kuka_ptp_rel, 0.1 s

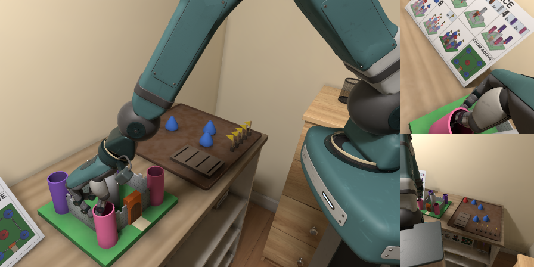R joints -3 40 114 -6 7, 592 48 106, -8 7 -99, 100 -5 -8, 0, tips 15 37 124, 17 52 125, 6 44 67. Torso joints 741. Base. Camera 402 454 557, -4 -86 -51, -100 -1 9

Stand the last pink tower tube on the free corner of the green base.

GRIP(6.9)
SET_thumb({thumb_x -0.1, thumb_y -4.8, thumb_z 0.0})
SET_index({index_x -0.9, index_y 7.4, index_z -0.2})
SET_middle({middle_x 0.0, middle_y 0.0, middle_z 1.6})
